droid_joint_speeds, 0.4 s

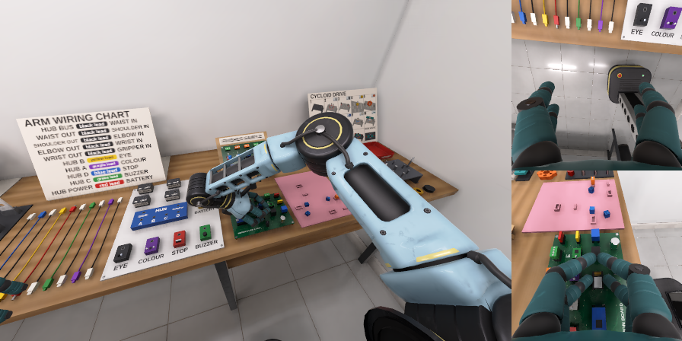R joints 106 7 -126 86 -82 106 76, 450 -173 847, -6 -75 -66, -100 10 -2, 0, tips 19 -8 130, 19 8 130, -19 16 131, -19 -13 131. L joints 101 90 -75 125 -74 112 -52, 333 360 991, 0 0 -100, 0 -100 0, 112, tips 19 66 131, 19 -66 131, -19 -66 131, -19 66 131. Torso joints 592. Base. Camera 133 -28 1303, 72 -27 -63, -35 -94 0

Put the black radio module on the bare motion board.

[0.00, 0.00, 0.00, 0.00, 0.00, 0.00, 0.00, 0.80, 0.000, -0.014, 0.003, 0.000, 0.010, 0.002, 0.000, 0.008, 0.002, 0.000, -0.011, 0.001, 0.00, 0.00, 0.00, 0.00, 0.00, 0.00, 0.00, 0.00, 0.000, 0.000, 0.000, 0.000, 0.000, 0.000, 0.000, 0.000, 0.000, 0.000, 0.000, 0.000, 0.000, 0.000, 0.000, 0.000]
